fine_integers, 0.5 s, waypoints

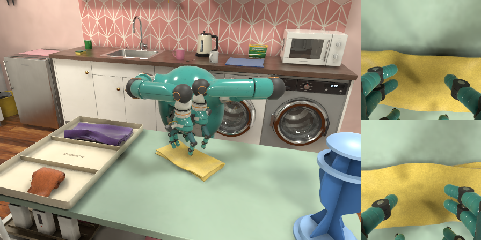R 543 115 871, -6 0 -100, -47 -88 3, 64, tips 0 -41 146, 12 40 146, -12 40 146. L 471 151 870, 3 -4 -100, 48 88 -2, 65, tips 0 42 146, 12 -40 147, -12 -40 147. Base. Camera 1433 367 1408, -88 -26 -41, -29 96 1
54250,11452,87056,30327,-7589,-848,6400,0,-4122,14555,1152,3974,14638,-1151,4001,14645,47068,15149,86961,7610,30040,-523,6451,0,4154,14576,1151,-4015,14661,-1152,-4001,14677,0,0,0

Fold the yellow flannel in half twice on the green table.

54303,11438,82698,30253,-7573,-920,6413,0,-4153,14557,1151,4010,14641,-1151,4058,14647,47080,14833,82781,7613,30069,-645,6516,0,4185,14578,1151,-4051,14663,-1152,-4038,14680,-9,-7,0
